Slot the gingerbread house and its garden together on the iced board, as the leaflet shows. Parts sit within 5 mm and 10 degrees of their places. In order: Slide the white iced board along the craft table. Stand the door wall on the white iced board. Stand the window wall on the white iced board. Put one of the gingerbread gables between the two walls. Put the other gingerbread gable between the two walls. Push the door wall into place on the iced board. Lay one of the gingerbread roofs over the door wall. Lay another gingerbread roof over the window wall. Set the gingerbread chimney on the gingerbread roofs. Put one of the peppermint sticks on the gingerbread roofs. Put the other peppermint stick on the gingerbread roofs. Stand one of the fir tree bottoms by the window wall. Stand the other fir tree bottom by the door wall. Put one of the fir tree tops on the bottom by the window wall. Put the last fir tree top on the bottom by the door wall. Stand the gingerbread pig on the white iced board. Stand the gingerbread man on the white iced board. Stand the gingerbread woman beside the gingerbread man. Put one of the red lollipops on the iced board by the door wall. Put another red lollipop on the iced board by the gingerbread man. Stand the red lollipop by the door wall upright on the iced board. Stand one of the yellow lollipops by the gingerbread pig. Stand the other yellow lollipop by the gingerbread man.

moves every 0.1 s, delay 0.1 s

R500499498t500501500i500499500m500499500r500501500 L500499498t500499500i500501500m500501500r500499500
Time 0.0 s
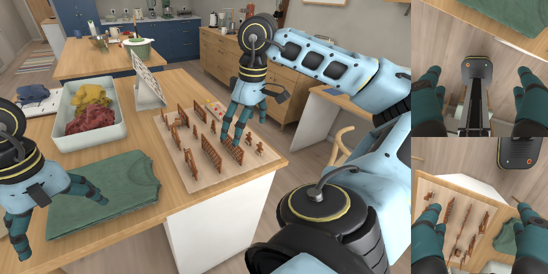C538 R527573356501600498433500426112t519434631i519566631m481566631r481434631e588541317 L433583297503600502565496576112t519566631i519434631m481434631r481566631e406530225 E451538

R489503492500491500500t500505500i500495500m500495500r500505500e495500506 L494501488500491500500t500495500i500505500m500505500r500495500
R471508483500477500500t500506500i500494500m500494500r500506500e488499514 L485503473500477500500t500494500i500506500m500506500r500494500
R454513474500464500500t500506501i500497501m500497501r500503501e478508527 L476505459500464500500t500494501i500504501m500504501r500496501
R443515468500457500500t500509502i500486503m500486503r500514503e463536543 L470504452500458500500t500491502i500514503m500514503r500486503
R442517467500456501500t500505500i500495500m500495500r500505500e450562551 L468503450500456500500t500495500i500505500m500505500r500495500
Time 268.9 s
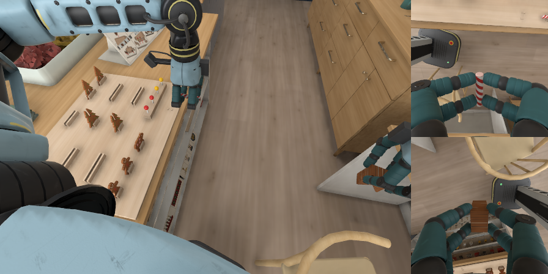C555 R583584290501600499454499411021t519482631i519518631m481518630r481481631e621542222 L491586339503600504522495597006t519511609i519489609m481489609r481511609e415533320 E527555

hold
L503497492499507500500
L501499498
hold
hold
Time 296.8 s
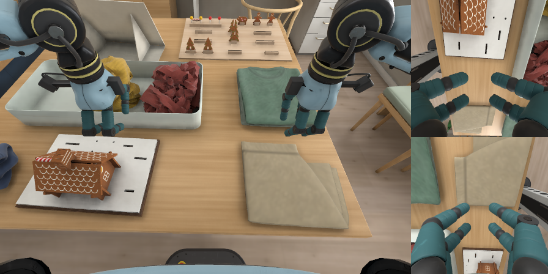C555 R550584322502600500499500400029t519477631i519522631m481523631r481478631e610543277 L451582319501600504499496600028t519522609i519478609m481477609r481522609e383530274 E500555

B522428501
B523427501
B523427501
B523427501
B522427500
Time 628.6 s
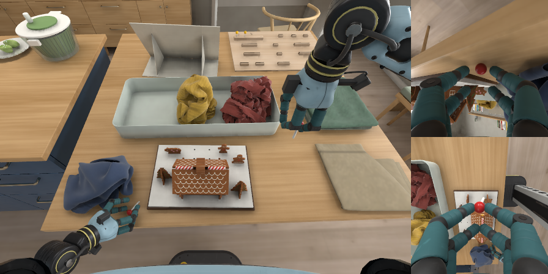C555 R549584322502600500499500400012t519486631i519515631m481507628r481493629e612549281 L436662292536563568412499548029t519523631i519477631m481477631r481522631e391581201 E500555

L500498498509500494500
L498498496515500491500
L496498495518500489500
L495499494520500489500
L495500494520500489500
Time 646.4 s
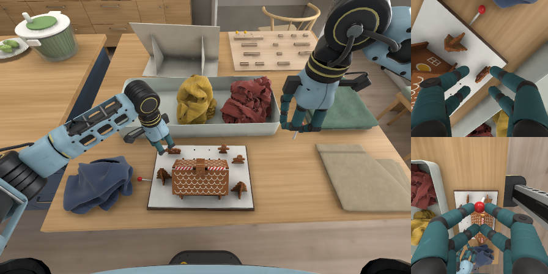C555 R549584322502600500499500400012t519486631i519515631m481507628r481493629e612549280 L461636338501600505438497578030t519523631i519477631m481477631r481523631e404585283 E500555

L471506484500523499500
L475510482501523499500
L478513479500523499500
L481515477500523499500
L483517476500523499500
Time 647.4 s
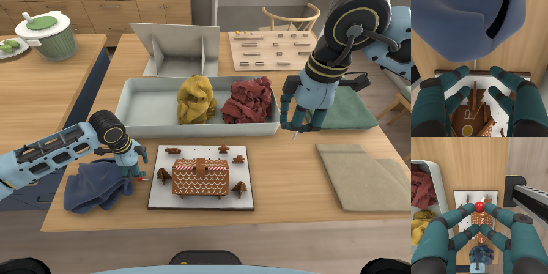C555 R549584322502600500499500400012t519486631i519515631m481507628r481493629e612549280 L443647322508600503499497600030t519523631i519477631m481477631r481523631e387581267 E500555

L498532495
L500524497
hold
hold
L500500499
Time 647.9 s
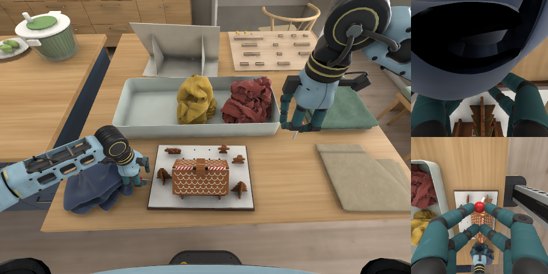C555 R549584322502600500499500400012t519486631i519515631m481507628r481493629e612549280 L442659320509600502505497600030t519523631i519477631m481477631r481523631e388584266 E500555

hold
hold
L502483499
L504468499
L504460499
L504463498500497500500
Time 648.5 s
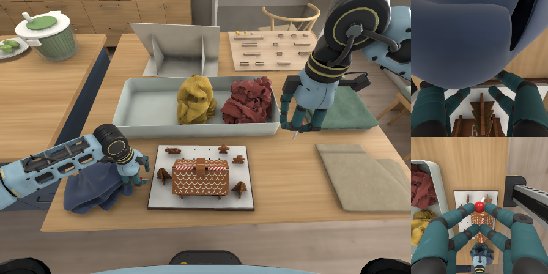C555 R549584322502600500499500400012t519486631i519515631m481507628r481493629e612549280 L443655320509600503504497600030t519523631i519477631m481477631r481523631e388582265 E500555

L503471498500485500500
L504477499500470500500
L504483499499459500500
L503485500499455500500
L503487500500454500500
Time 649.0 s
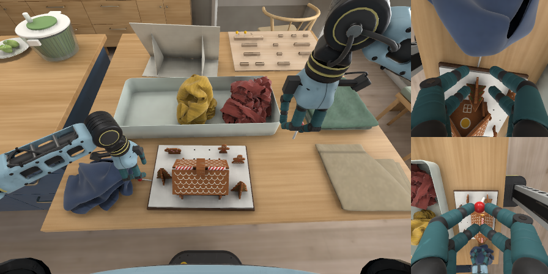C555 R549584322502600500499500400012t519486631i519515631m481507628r481493629e612549280 L444642320508600505477496597030t519523631i519477631m481477631r481523631e386579265 E500555

L503488500500453500500
L503491499500453500500e502501502
L503493499500453500500
L502495499500453500500
L501496499500453500500
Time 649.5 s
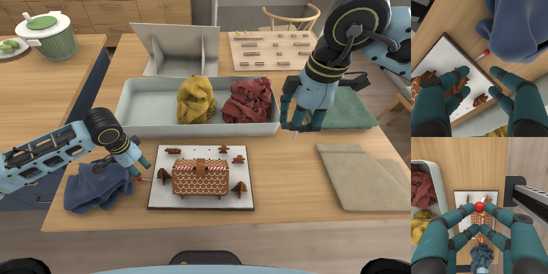C555 R549584322502600500499500400012t519486631i519515631m481507628r481493629e612549280 L445638320502600509421497561030t519523631i519477631m481477631r481523631e386580265 E500555

L500497499499453499500
L500498499498454499500
L499499498497454498500
L499500499497454498500
L498501499496453497500
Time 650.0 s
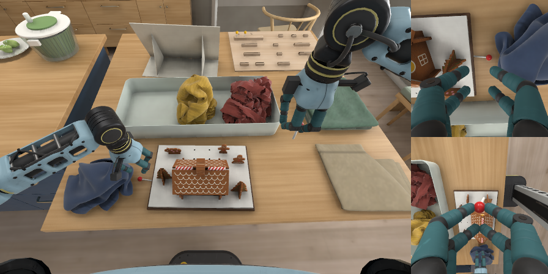C555 R549584322502600500499500400012t519486631i519515631m481507628r481493629e612549280 L445637320498600507400498497030t519523631i519477631m481477631r481523631e388583265 E500555

L498502499496453497500
L497504499496454497500
L497506498496454497500
L496508499496454497500
L496510499496454497500
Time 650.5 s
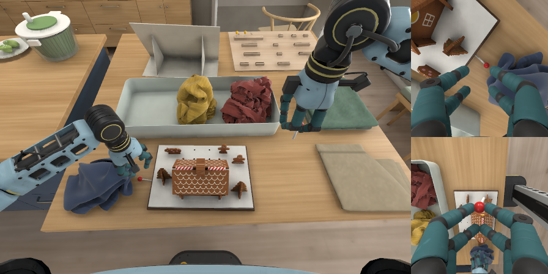C555 R549584322502600500499500400012t519486631i519515631m481507628r481493629e612549280 L444638320500600500424500435030t519523631i519477631m481477631r481523631e389586264 E500555

L497511498496454497500
L497512499497455497500
L498513499498465498500
L499516499498477499500
L499523500499488499500
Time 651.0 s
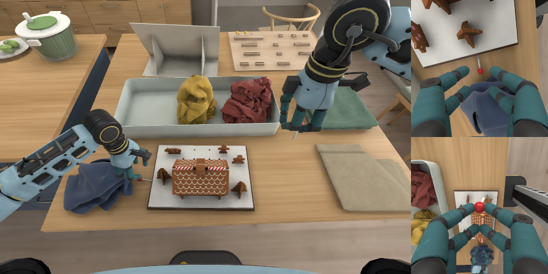C555 R549584322502600500499500400012t519486631i519515631m481507628r481493629e612549280 L442643320506600496479497402030t519523631i519477631m481477631r481523631e390590261 E500555

L500531500
L500538499
L500538498
L500527498
hold
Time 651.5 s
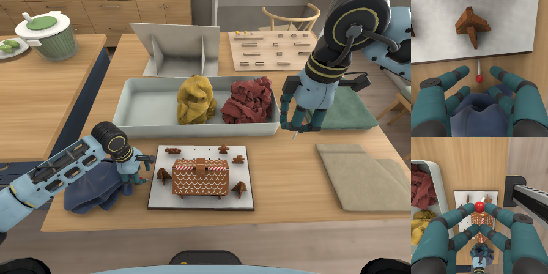C555 R549584322502600500499500400012t519486631i519515631m481507628r481493629e612549280 L442656320507600495490496401030t519523631i519477631m481477631r481523631e393594259 E500555

hold
hold
L500500499
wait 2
L500503500500495500500t500499500i500502500m500501500r500498500
L499506502500491500500i500501500r500499500
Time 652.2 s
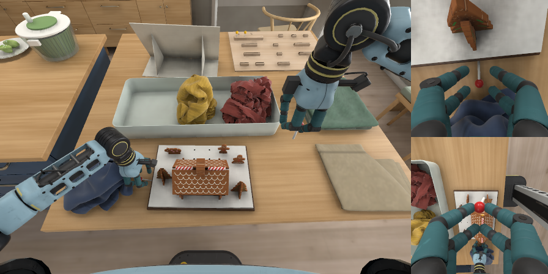C555 R549584322502600500499500400012t519486631i519515631m481507628r481493629e612549280 L442660320507600495490496401030t519523631i519477631m481477631r481523631e394595259 E500555

L500509501500491500500
L500510500
L500511499
L500510499
hold
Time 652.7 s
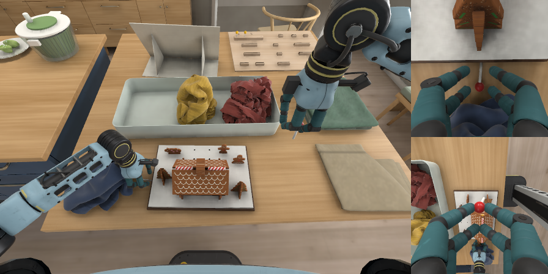C555 R549584322502600500499500400012t519486631i519515631m481507628r481493629e612549280 L442664320508600496499496400028t519522631i519478631m481478631r481522631e395597258 E500555

hold
hold
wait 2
Lt500495500i500505500m500506500r500495500
Lm500510500
Lt500495500i500505500m500505500r500495500
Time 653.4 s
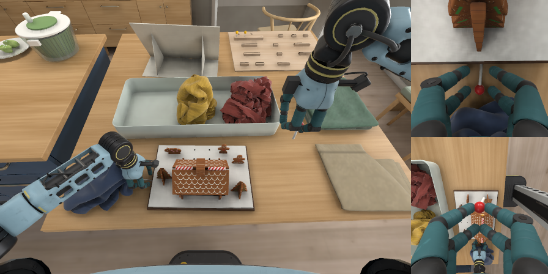C555 R549584322502600500499500400012t519486631i519515631m481507628r481493629e612549280 L442665320508600496499496400026t519521631i519478631m481479631r481521631e396597258 E500555

Lt500495500i500505500m500505500r500495500
Lt500495500i500505500m500503500r500495500
Lt500499499i500502499m500502499r500498499
Lt500498498i500506497m500507497r500494497
Lt500496498i500508496m500510496r500490496
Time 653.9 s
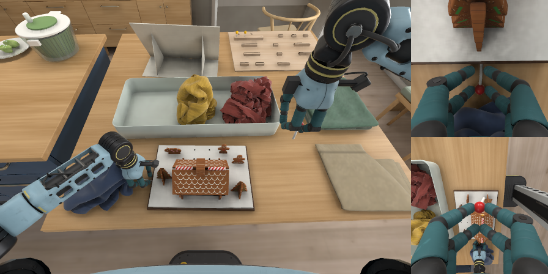C555 R549584322502600500499500400012t519486631i519515631m481507628r481493629e612549280 L442665320508600496499496400012t519514631i519486631m481485631r481516632e396597258 E500555

Li500507497
Lr500491497
Lt500499500
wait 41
L499498499
L498495499
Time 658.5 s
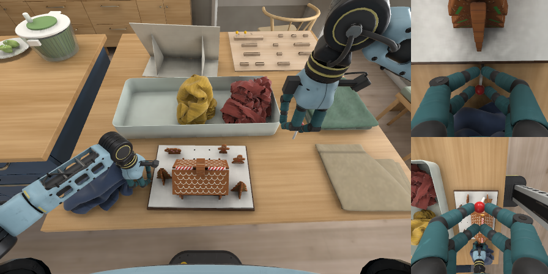C555 R549584322502600500499500400012t519486631i519515631m481507628r481493629e612549280 L442665320508600496499496400000t519510629i519493628m481486631r481515631e396597258 E500555

L498491499
L498489499
L499491499
hold
hold
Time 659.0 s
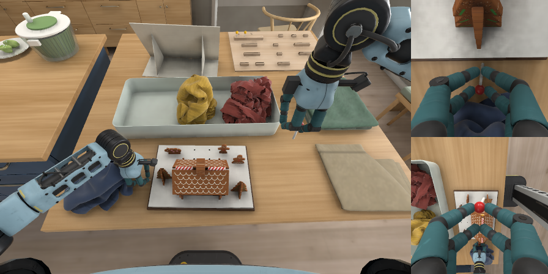C555 R549584322502600500499500400012t519486631i519515631m481507628r481493629e612549280 L441662320507600496499496400000t519510629i519493628m481486631r481515631e394596258 E500555

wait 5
L501499499
hold
hold
hold
L501496490
L501492480500499500500
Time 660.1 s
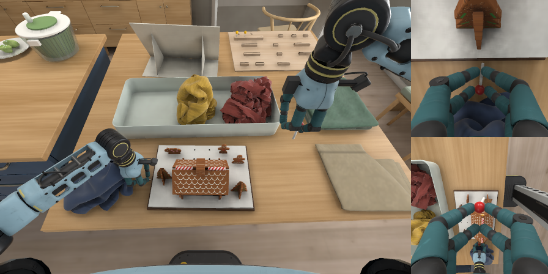C555 R549584322502600500499500400012t519486631i519515631m481507628r481493629e612549280 L441662320508600496499496400000t519510629i519493628m481486631r481515631e394596258 E500555

L501492470500495500500
L500495465500492500500
L500498462500489500500e484489480
L499499463500488500500
L500499470500487500500
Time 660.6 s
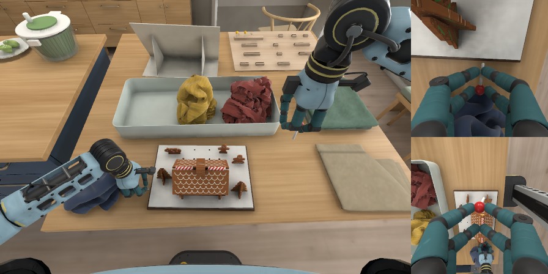C555 R549584322502600500499500400012t519486631i519515631m481507628r481493629e612549280 L442660309508600497506497400000t519510629i519493628m481486631r481515631e389593251 E500555

L500499477499485500500
L500499484499481500500
L500499487499478500500
L499499490500477500500
L498500491500476501500
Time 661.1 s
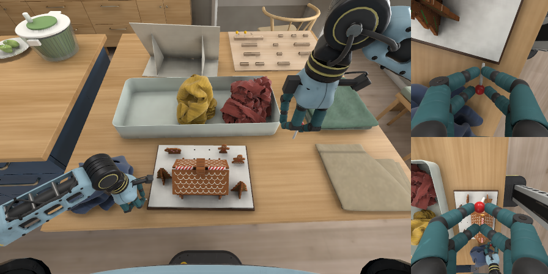C555 R549584322502600500499500400012t519486631i519515631m481507628r481493629e612549280 L442659299508600499530496405000t519510629i519493628m481486631r481515631e385590245 E500555

L498500493500476501500
L497500494500476501500
L497500496499476500500
L497500497500476500500
L497500498500476500500
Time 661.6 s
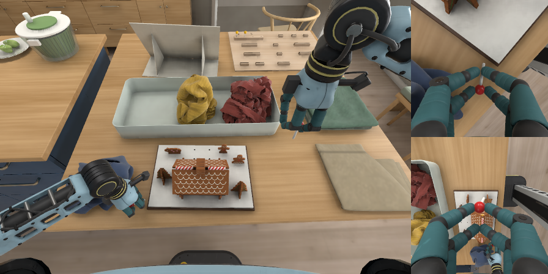C555 R549584322502600500499500400012t519486631i519515631m481507628r481493629e612549280 L441659297507600501561496421000t519510629i519493628m481486631r481515631e385590241 E500555

L498501497500476501500
L497501498500476501500
L497502498499476501500
L497502498500476500500
L498503498500476500500
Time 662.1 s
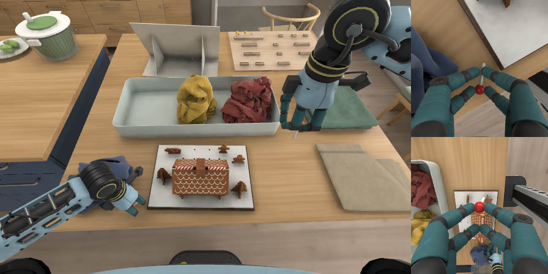C555 R549584322502600500499500400012t519486631i519515631m481507628r481493629e612549280 L440660296506600503585496447000t519510629i519493628m481486631r481515631e387592239 E500555

L498503498500476500500
L498503500499476501500
L497504500499476501500
L497505500499476501500
L497506499499476500500e507507496
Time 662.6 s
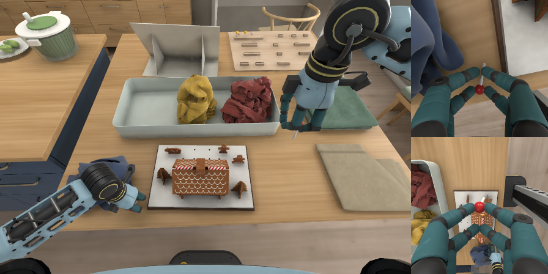C555 R549584322502600500499500400012t519486631i519515631m481507628r481493629e612549280 L439661296505600504598496481000t519510629i519493628m481486631r481515631e389596236 E500555

L498506500500477500500
L498504500500484500500
hold
hold
L500500499
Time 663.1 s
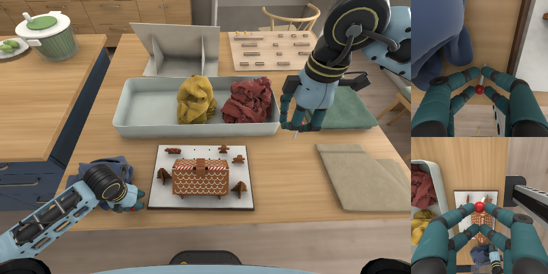C555 R549584322502600500499500400012t519486631i519515631m481507628r481493629e612549280 L438663296503600504600496508000t519510629i519493628m481486631r481515631e392598234 E500555

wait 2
L500502499500497500500
L499504498500495500500
L499505498500493500500
L499504499500493500500
L499503499t500502500i500497501m500506498r500494498
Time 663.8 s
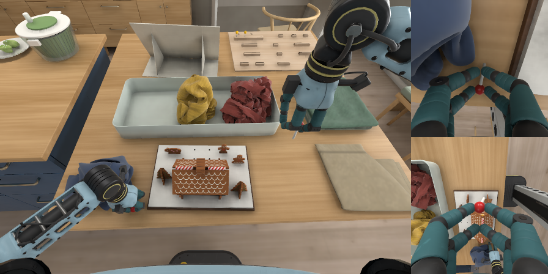C555 R549584322502600500499500400012t519486631i519515631m481507628r481493629e612549280 L438665296503600504599496513000t519510629i519493628m481486631r481515631e393599234 E500555

Lt500506502i500493503m500500499r500499500
Lt500508502i500490503m500496500r500502500
Li500491503r500503501
Lm500496501
Lt500506500i500492501m500494501r500506500
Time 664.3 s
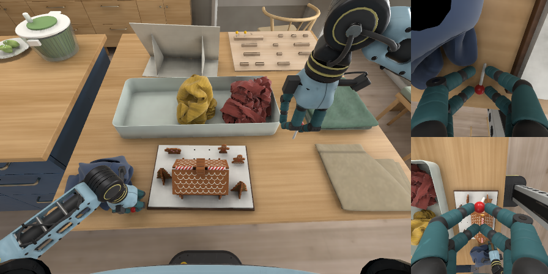C555 R549584322502600500499500400012t519486631i519515631m481507628r481493629e612549280 L437665296503600504598496517015t519517631i519485630m481484631r481517631e393599233 E500555

hold
Lm500496500
hold
L500499499
L500495499
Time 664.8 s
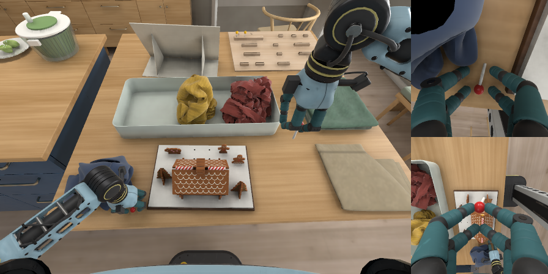C555 R549584322502600500499500400012t519486631i519515631m481507628r481493629e612549280 L437665296503600504598496517029t519523631i519477631m481478631r481522631e393599233 E500555

L500492500
L500493500
hold
L500498499
hold
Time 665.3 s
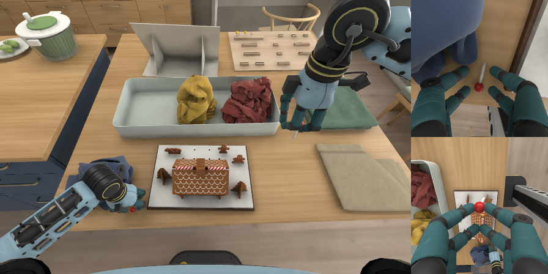C555 R549584322502600500499500400012t519486631i519515631m481507628r481493629e612549280 L437663296503600504598496517029t519523631i519477631m481478631r481522631e393599233 E500555

hold
hold
L500493499500501500500
L500487498500504500500
L500485498500517500500
L500488498500530500500
